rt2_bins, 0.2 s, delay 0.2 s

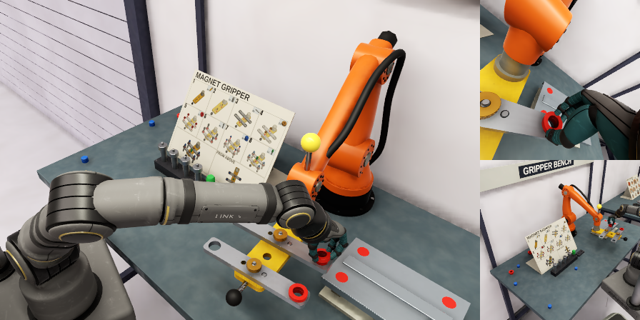R 536 -256 172, -1 -1 -100, 100 -9 -1, 22, tips 13 21 104, 18 57 105, 3 54 104. Base. Camera 123 -597 782, 42 68 -60, 86 -52 1

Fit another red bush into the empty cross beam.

0 128 128 128 128 128 128 119 127 119 128 128 137 127 128 135 127 128 128 128
